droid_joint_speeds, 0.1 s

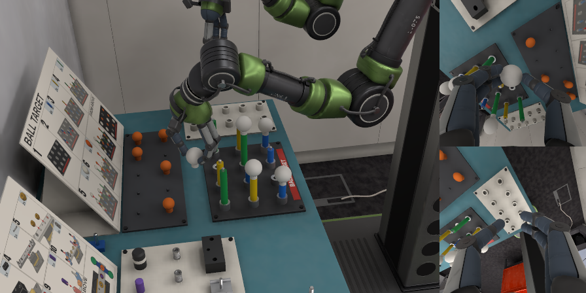R joints -7 11 122 34 -106 141, 497 -113 206, 0 0 -100, -45 -89 0, 26, tips 0 -22 146, 12 21 147, -12 21 147. L joints 11 16 104 27 -89 142, 589 271 148, 1 0 -100, 83 -56 1, 29, tips 0 22 144, 12 -24 146, -12 -24 146. Torso joints 697. Base. Camera 616 1215 843, -7 -81 -59, -99 12 -4

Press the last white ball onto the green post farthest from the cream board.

[0.00, 0.00, -0.01, 0.00, 0.00, 0.00, 0.79, 0.000, 0.000, 0.000, 0.000, 0.000, 0.000, 0.000, 0.000, 0.000, 0.23, -0.23, 0.50, 0.13, -0.33, -0.03, 0.88, 0.000, 0.000, 0.000, 0.000, 0.000, 0.000, 0.000, 0.000, 0.000, 0.000, 0.000, 0.000, 0.00]
